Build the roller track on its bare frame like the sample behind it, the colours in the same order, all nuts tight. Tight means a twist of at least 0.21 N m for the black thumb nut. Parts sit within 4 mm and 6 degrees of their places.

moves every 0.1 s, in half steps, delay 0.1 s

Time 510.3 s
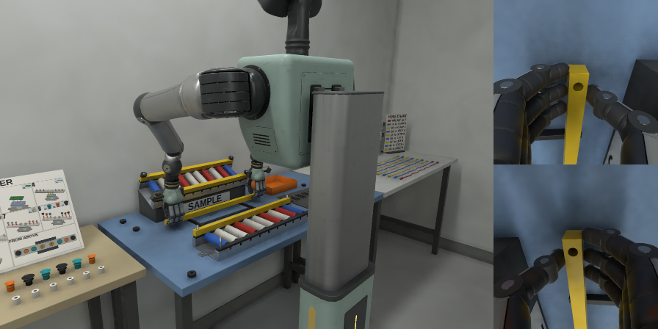C513 R511635658492599509568512428014t500483645i523515646m500515646r477515647e566519614 L423635576492599509432488573014t500516644i523485646m500484646r477485646e428517509

Rr500492497 Li500509497m500506498
Rm500493498
Lt500489496
R502498496 L500498496
hold
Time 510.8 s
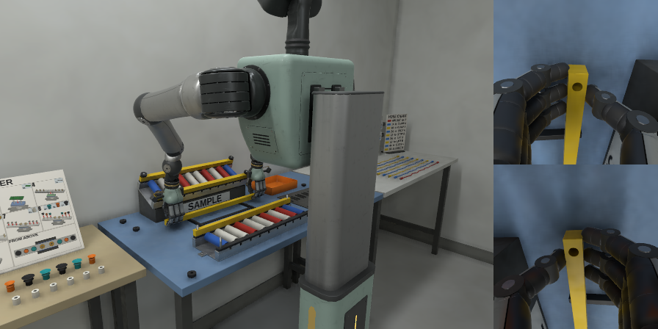C513 R511635658492599509568512428014t500483645i523515646m500514647r477514647e566519614 L423635576492599509432488572014t500516644i523485647m500485646r477485646e428517509

hold
R507486491 L505486489
R512472485 L510472483
R519452476e535464504 L517452476
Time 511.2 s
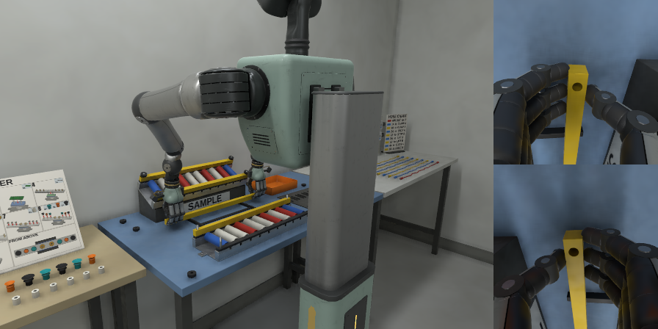C513 R512633656492599509568512428014t500483645i523515646m500514647r477514647e569517615 L424633575492599509432488573014t500516644i523485647m500485646r477485646e426515508

R526438465 L526440465
R537432454 L539434453500500498500
R548436444498500500500 L550438444
R553446436 L555446434498500498500
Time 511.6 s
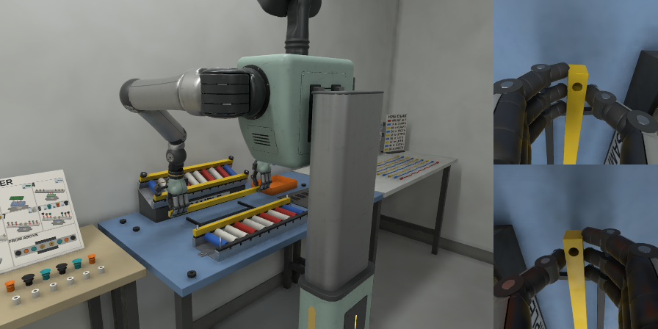C513 R520619647492599509568512428014t500483645i523515646m500514647r477514647e584508615 L432620566492599509432488572014t500516644i523485647m500485646r477485646e419505501

R555460432498500498500 L558462427
R555478434 L555480430498500498500e488480481
R553492436498500496500e551496486 L551492434498500496500
R554498438496500496500e549498485 L547498436496500496500
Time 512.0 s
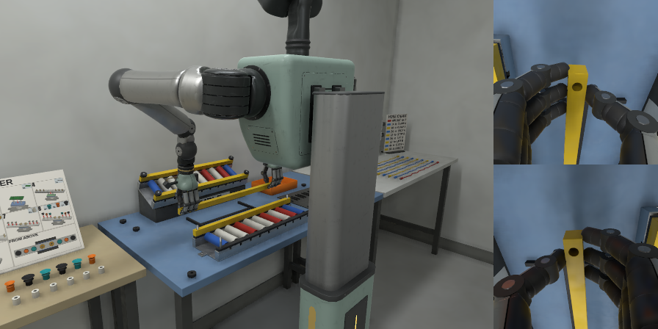C513 R532614634493599508569511428014t500483645i523515646m500514647r477514647e599505612 L445614552493599508432489572014t500516644i523485647m500485646r477485646e415500496

R552498438e550500482 L547500436
R554498438498500498500e548500481 L549498436498500498500
R556496438498500498500 L553496436498500498500
R556498440498500498500 L553498436498500498500
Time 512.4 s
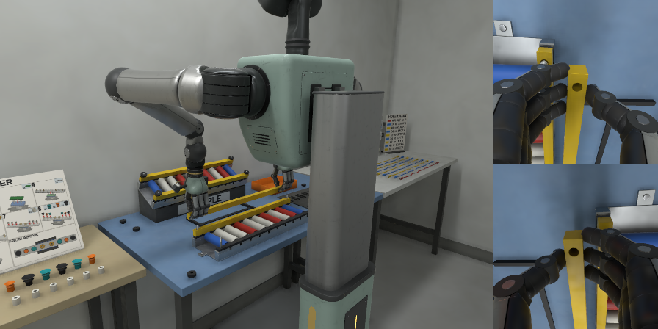C513 R543614621494600506569509428014t500483645i523515646m500514647r477514647e612505607 L456614539495600506432492572014t500516644i523485647m500485646r477485646e414500494

R554500440498500496500 L552500438498500498500
R552500440 L550500438498500498500
R552498442498500498500 L550500438498500496500
R554498440 L551500436
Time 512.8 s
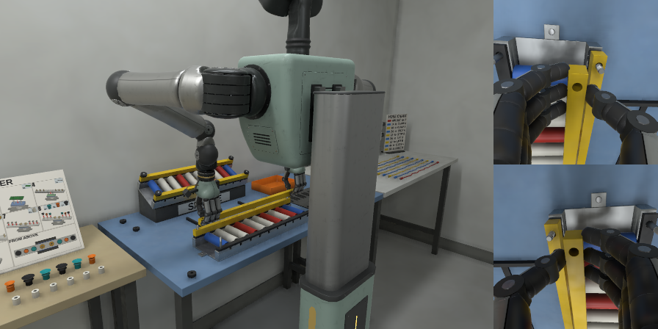C513 R555614608495600505569507428014t500483645i523515646m500514647r477514647e623507601 L468614526496600505431494572014t500516644i523485647m500485646r477485646e415503495

R554500440498500498500 L551500436498500498500e514508521
R552506442498500496500 L550506438496500498500e517516524
R546510447 L544512443e517522524
R534508460498502498500 L533510456498502498500e516522516
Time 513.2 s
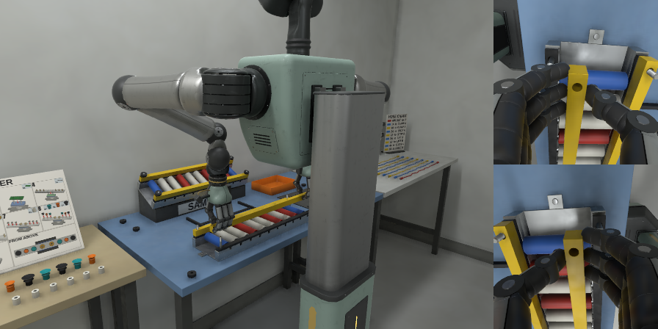C513 R566615596497600504569505428014t500483645i523515646m500514647r477514647e633508593 L479616514497600503431496572014t500516644i523485647m500485646r477485646e418507500

R521502474 L519506472
R511498487t500511496m500492497 L508502485
R504498496
hold
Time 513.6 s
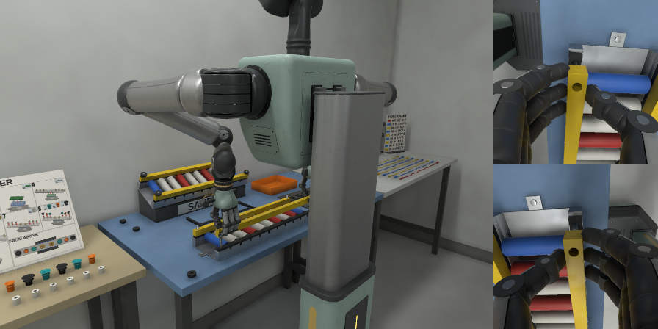C513 R568616593497600503569504427013t500483645i523515646m500514647r477514647e636509590 L481617511498600503432496573014t500516644i523485647m500485646r477485646e419509501

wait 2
R502500502 L500498498
R502502504 L500496500
R502504502 L500500500
R502506500 L500504498
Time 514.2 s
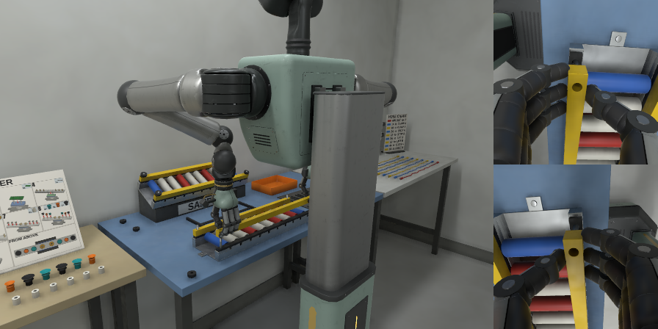C513 R569616593497600503568504427013t500483645i523515646m500514647r477514647e636509590 L482616511498600503432496573014t500516644i523485647m500485646r477485646e419509501

R502508498 L500506498
R500508498 L498508498
R500508498 L498508496
R500510498 L498510496
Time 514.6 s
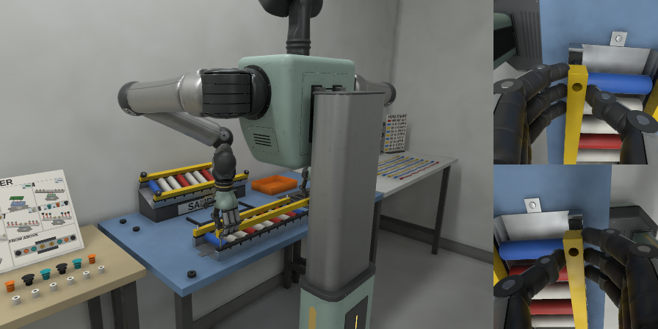C513 R569618593497600503568504427013t500483645i523515646m500514647r477514647e635509591 L482618511498600503432497573014t500516644i523485647m500485646r477485646e419510501

R500510500 L500510498
R500510500 L500510498
R500510498 L500508496
R500508498 L500508496
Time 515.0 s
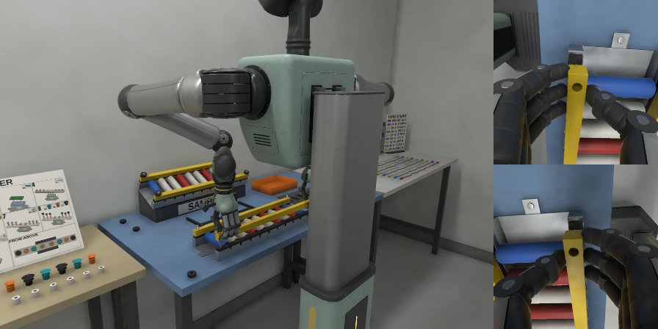C513 R569621593497600503569504427013t500483645i523515646m500514647r477514647e633509592 L482620511498600503432497573014t500516644i523485647m500485646r477485646e419512501

R500508498 L500510498
R500508498 L500510498
R500508498 L500510496
R500508498 L502510496
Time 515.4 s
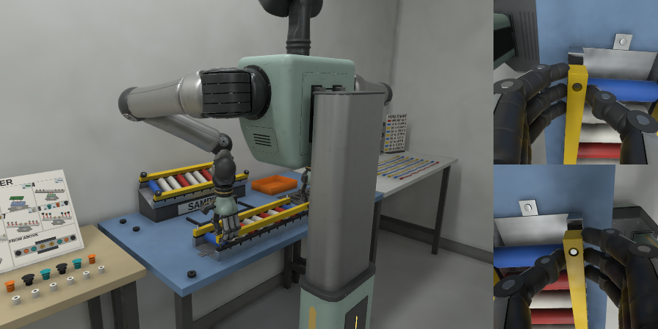C513 R569623593497600503568504427013t500483645i523515646m500514647r477514647e632509593 L482623511498600503432497573014t500516644i523485647m500485646r477485646e420514501

R500510498 L500510496
R500510498 L500508498
R500508498 L500508498
R502506498 L502508498
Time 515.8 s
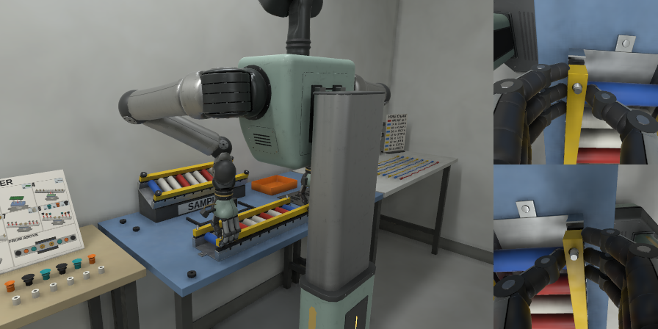C513 R568626593497600503569504427013t500483645i523515646m500514647r477514647e631510594 L482625511498600503432497573014t500516644i523485647m500485646r477485646e420516501

R502504498 L502506498
R500502496 L500502498
hold
hold
